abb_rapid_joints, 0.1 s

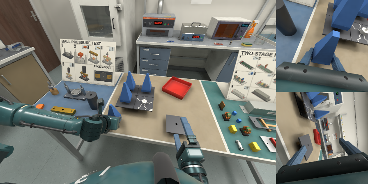R joints 0 43 -64 134 -68 -62 -6, 363 -106 109, 98 17 -4, 4 0 100, 110. L joints 67 57 -106 134 8 -75 97, 414 198 39, 71 1 -71, 1 -100 0, 55. Torso joints 400. Base. Camera 111 16 514, 73 14 -67, 18 -98 0
T_ROB_R: MoveAbsJ [0.2,42.8,-64.4,134.0,-68.0,-62.1,-5.6], vmax, fine, tool0;
T_ROB_R: g_MoveTo 110.0;
T_ROB_L: MoveAbsJ [66.8,57.1,-106.3,133.7,8.2,-74.9,96.9], vmax, fine, tool0;
T_ROB_L: g_MoveTo 55.1;
Set_torso [399.9];
Set_base [0.0,0.0,0.0];

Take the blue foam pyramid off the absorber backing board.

T_ROB_L: MoveAbsJ [64.9,56.7,-106.8,131.8,6.0,-73.6,97.7], vmax, fine, tool0;
T_ROB_L: g_MoveTo 49.6;
